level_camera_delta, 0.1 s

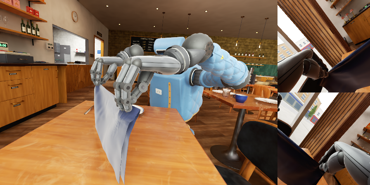R -152 77 495, -36 90 -25, -73 -44 -53, 0, tips 15 37 124, 24 48 124, 6 48 125, -13 48 121. L -26 80 264, -39 90 -21, 79 44 42, 0, tips 15 -37 125, 24 -49 124, 6 -49 125, -13 -48 121. Camera 279, 2 21 98, 100 -7 0

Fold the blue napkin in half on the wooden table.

R500501501t505529487i499485493m500491496r500500500 L500501500t505466485i498517492m500511494r500499500
